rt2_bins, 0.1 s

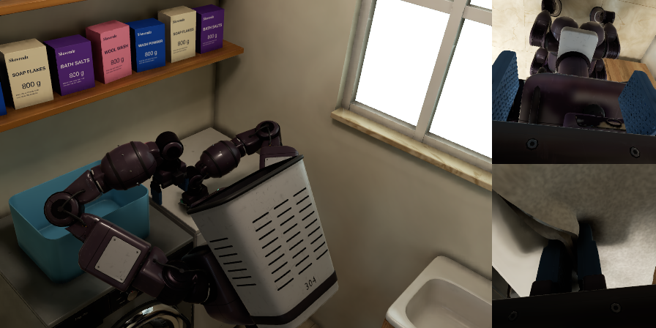R 619 -200 21, 1 -21 -98, -2 -98 21, 10. L 452 78 335, 0 0 -100, 0 -100 0, 94. Camera -544 894 1315, 54 -63 -56, -73 -68 7

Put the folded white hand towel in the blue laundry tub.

0 128 127 132 131 129 128 240 128 128 128 128 128 128 0
